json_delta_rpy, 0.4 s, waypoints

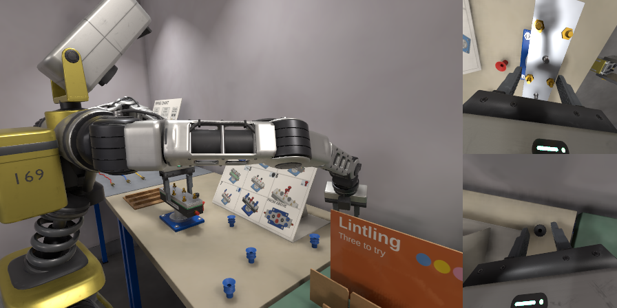R 650 -392 44, 49 13 -86, 26 -97 0, 44. L 345 64 98, 0 0 -100, -99 17 0, 70. Base. Camera -137 -681 405, 70 69 -20, 70 -71 -5

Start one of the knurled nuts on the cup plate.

{"right": {"position": {"x": -0.2, "y": 0.0, "z": 0.3}}, "left": {"position": {"x": -1.3, "y": 0.2, "z": 22.7}, "rotation": {"roll": 0.0, "pitch": 0.0, "yaw": 1.9}}, "base": {"forward": -0.1, "left": 0.1, "turn_left": 0.0}}
